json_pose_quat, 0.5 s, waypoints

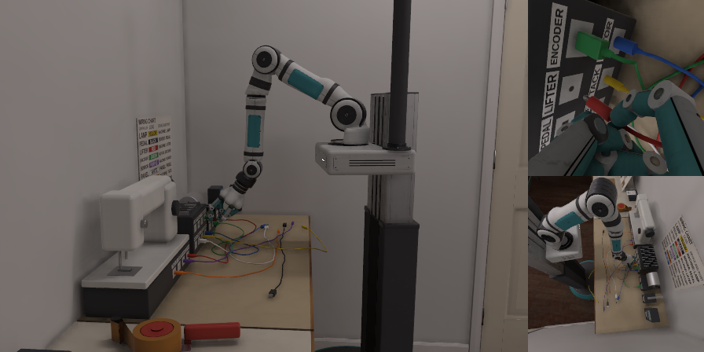R 544 -125 106, 56 -7 -83, -59 67 -46, 23, tips 0 25 113, 7 -4 132, -16 -19 81, -6 7 132, -27 -9 147. Base. Camera 384 1657 561, -1 -99 -15, -100 1 0
{"arm": {"position": [0.544, -0.125, 0.106], "rotation": [0.254, -0.378, 0.877, -0.151], "gripper": 0.023, "thumb": [0.000, 0.025, 0.113], "index": [0.007, -0.004, 0.132], "middle": [-0.016, -0.019, 0.081], "ring": [-0.006, 0.007, 0.132], "little": [-0.027, -0.009, 0.147]}, "base": [0.000, 0.000, 0.000]}

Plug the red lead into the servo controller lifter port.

{"arm": {"position": [0.557, -0.125, 0.104], "rotation": [0.259, -0.378, 0.875, -0.156], "gripper": 0.008, "thumb": [0.000, 0.028, 0.107], "index": [0.000, 0.001, 0.126], "middle": [-0.012, -0.017, 0.093], "ring": [0.000, 0.001, 0.126]}}
